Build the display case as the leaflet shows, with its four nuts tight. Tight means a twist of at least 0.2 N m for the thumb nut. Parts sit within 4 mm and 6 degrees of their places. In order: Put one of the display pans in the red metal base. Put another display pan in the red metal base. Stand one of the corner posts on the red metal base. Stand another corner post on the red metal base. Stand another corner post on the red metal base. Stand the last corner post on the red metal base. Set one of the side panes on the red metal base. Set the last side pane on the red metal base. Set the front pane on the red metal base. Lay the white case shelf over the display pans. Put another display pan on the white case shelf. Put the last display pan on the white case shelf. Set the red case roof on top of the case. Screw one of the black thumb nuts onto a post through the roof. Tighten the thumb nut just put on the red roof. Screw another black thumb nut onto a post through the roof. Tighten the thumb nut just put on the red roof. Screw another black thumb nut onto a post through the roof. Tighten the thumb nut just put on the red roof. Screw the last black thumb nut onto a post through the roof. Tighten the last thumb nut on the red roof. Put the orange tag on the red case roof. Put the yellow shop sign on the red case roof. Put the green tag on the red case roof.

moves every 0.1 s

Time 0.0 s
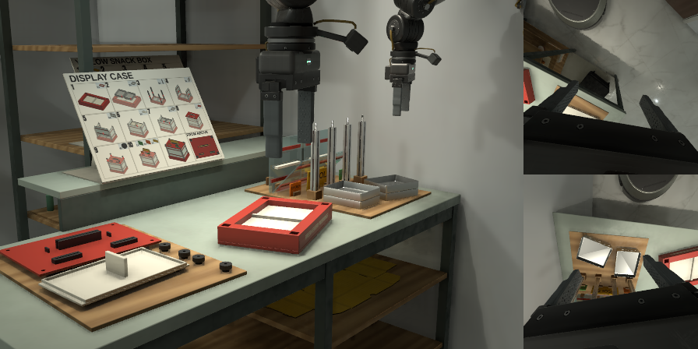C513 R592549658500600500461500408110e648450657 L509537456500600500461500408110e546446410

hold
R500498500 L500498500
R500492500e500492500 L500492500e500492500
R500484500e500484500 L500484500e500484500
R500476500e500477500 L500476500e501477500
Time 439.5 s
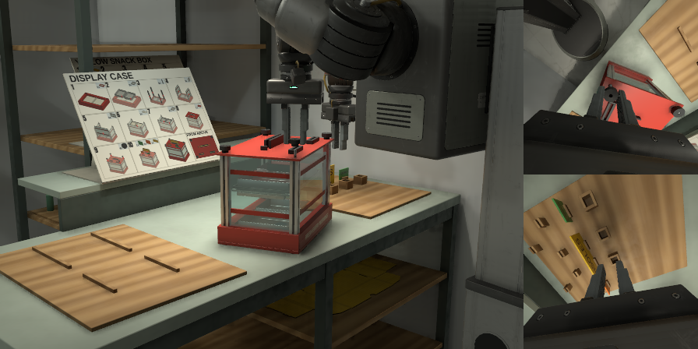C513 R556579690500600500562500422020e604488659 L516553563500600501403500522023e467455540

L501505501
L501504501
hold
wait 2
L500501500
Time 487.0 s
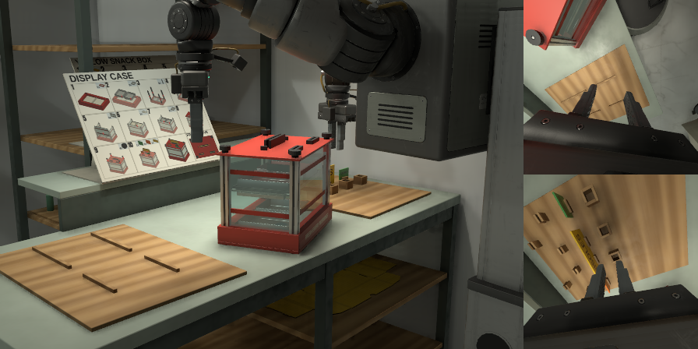C513 R553579689500600500564500423020e603488660 L468547538500600500508500400049e446462484

R513500502500502500500 L499500495500499500500 B500500515
R516500504500503500500 L499500496 B500500516
R519500505500503500500 L500500496499499500500 B500500518
R521500505500503500500 L500500496 B500500519
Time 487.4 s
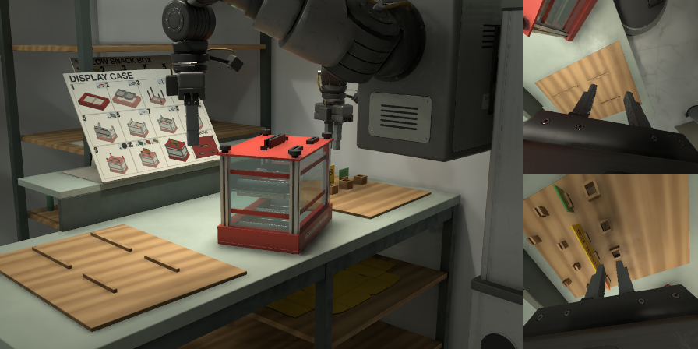C513 R550579689500600500565500424020e601488662 L467547530500600500514500401049e448462475

R522500505500504500500 L500500496500499500500 B500500521
R524500505500504500500 L500500496 B500500522
R525500505500504500500 L500500497500499500500 B500500523
R527499506500504500500 L500500498500499500500 B500500523
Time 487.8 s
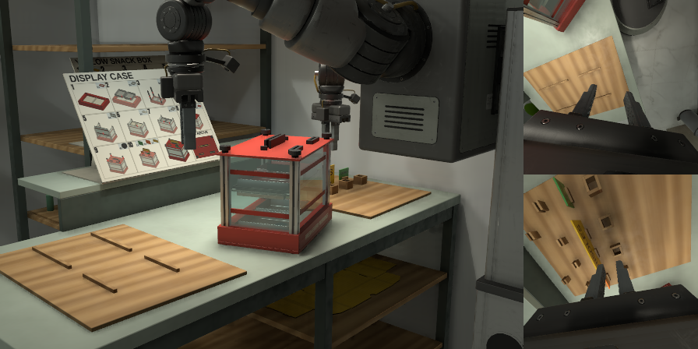C513 R548579688500600500566500425020e601488665 L466547520500600500522500402049e451462464

R528500507500505500500 L500500498 B500500524
R530500508500505500500 B500500524
R530500508500505500500 B500500524
R530499507500505500500e527497505 B500500523
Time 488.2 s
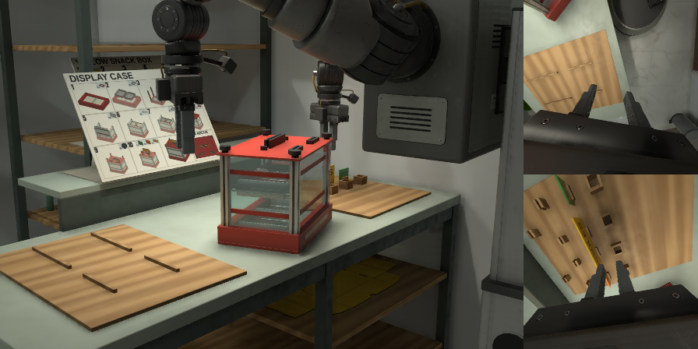C513 R547579688500600500566500425020e601487668 L466547510500600500529500404049e455463453

R530500507500505500500e527497505 B500500522
R531500507500505500500 L500499501 B500500522
R530500508500505500500 B500500521
R528500507500504499500 L500500502 B500500520
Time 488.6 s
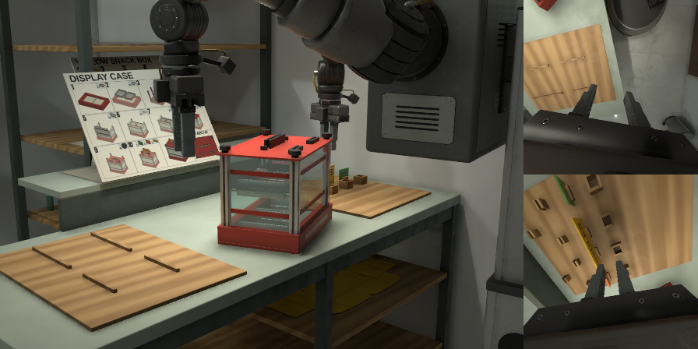C513 R548579688500600500566500425020e602487671 L466547502500600500535500406049e459462444

R527500507500504499500 L500500503 B500500518
R525500506500504500500 L500500503500501500500 B500500516
R524500506499504500500 L500500503 B500500515
R522500505499504500500 L500499504 B500500513
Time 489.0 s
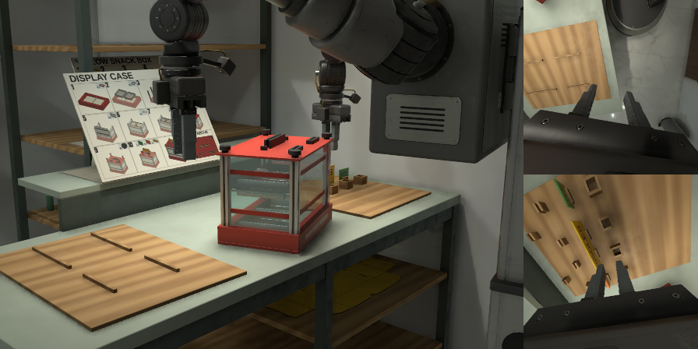C513 R549579689500600500565500424020e603487673 L467547497500600500539500408049e463462439

R520500505500503500500 L500500504500501500500 B500500510
R518500504500503500500 L499500505 B500500508
R514500504500503500500 L499500505500501500500 B500500506
R511500503 L499500505500501501500 B500500504
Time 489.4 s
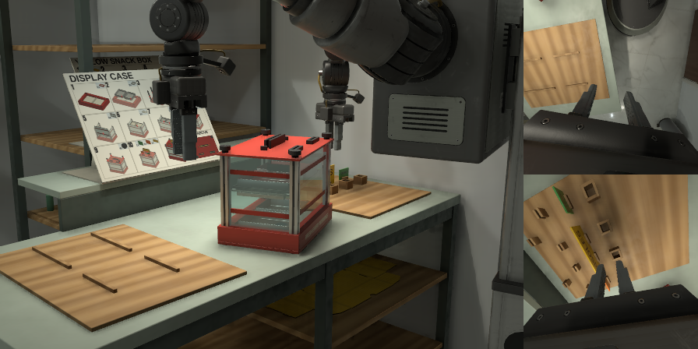C513 R551579689500600500564500423020e606488674 L467547497500600500540500408049e464462437

R509500502500501500500 L499500504
R508500501500501500500 L500500504500501500500
R506500501 L500500504
R504500501 L500500503500501500500
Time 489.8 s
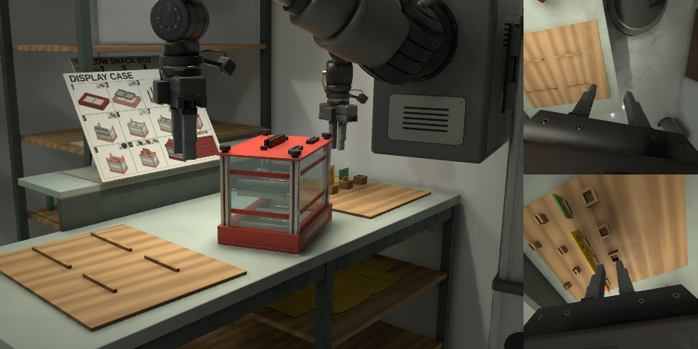C513 R554579690500600500563500423020e609488674 L467547498500600500539500408049e464461439

hold
hold
hold
R495502498500499500500
R488504496500498500500
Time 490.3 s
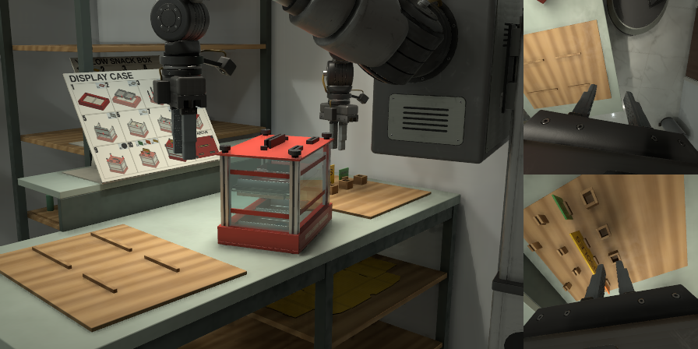C513 R554579690500600500564500423020e609488674 L467547498500600500538500408049e464461439

R481505493500497500500
R476506491500497500500
R471508489500496500500
R469510488500495500500
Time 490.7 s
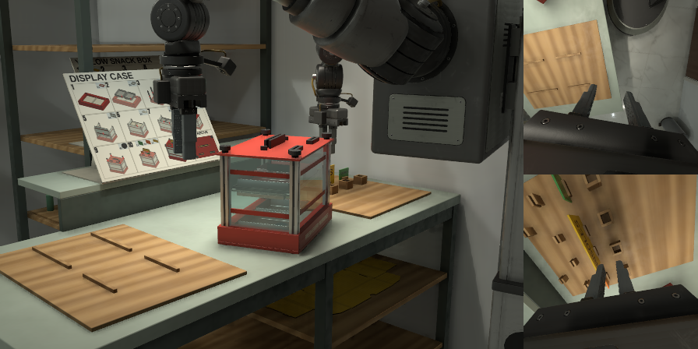C513 R547582687500600500566500425020e600489673 L467547498500600500538500408049e464461439

R468512487500495500500
R468512487500495500500
R468512488500495500500
R470512489500495501500
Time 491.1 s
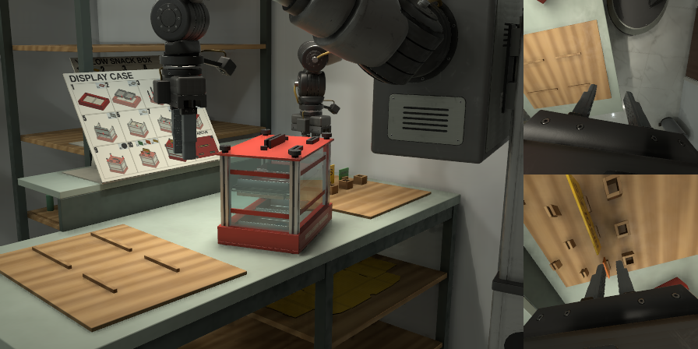C513 R533587682501600499572499430020e587492671 L467547498500600500538500408049e464461439

R474512490500496501500
R480512492500497500500
R486514496
R493517498
